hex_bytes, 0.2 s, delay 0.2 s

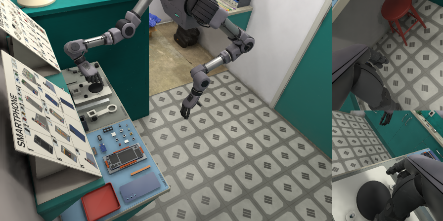R -385 934 1081, -1 100 0, 85 1 -52, 72, tips 15 -12 123, 26 105 125, 5 44 82, -11 40 66, -27 38 59. L 205 1031 971, 34 94 7, 86 -34 38, 96, tips 15 12 123, 26 -105 124, 5 -106 125, -16 -106 122, -40 -102 103. Base. Camera 1857, 4 73 68, 100 -5 0

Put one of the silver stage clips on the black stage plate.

8127D97DA7F280182B48480481C8067F47D681180080C7EE800800800800800800800800800800800800000800800800800800800800800800800800800800800800800800800
